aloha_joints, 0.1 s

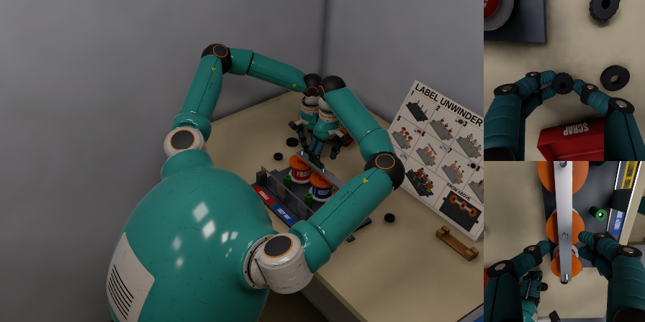R joints 127 24 -68 77 102 -99 -101, 455 109 1006, 0 1 -100, -100 -8 0, 37, tips 0 -28 145, 12 26 146, -12 26 146. L joints 130 76 -115 94 -70 70 129, 542 308 884, 0 1 -100, -5 100 1, 20, tips 0 19 145, 12 -19 146, -12 -18 146. Torso joints 399. Base. Camera -437 -959 2104, 39 68 -63, 86 -51 -2
[2.267, 1.324, -1.998, 1.636, -1.214, 1.221, 2.253, 0.16, 0.000, 0.019, 0.145, 0.012, -0.019, 0.146, -0.012, -0.018, 0.146, 2.225, 0.410, -1.195, 1.344, 1.772, -1.729, -1.766, 0.29, 0.000, -0.028, 0.145, 0.012, 0.026, 0.146, -0.012, 0.026, 0.146, 0.399, 0.000, 0.000, 0.000]

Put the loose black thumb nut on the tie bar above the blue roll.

[2.341, 1.335, -1.976, 1.640, -1.180, 1.309, 2.254, 0.04, 0.000, 0.005, 0.140, 0.012, -0.007, 0.142, -0.012, -0.009, 0.142, 2.225, 0.452, -1.192, 1.346, 1.783, -1.743, -1.819, 0.29, 0.000, -0.027, 0.146, 0.012, 0.026, 0.146, -0.012, 0.026, 0.146, 0.400, 0.000, 0.000, 0.000]
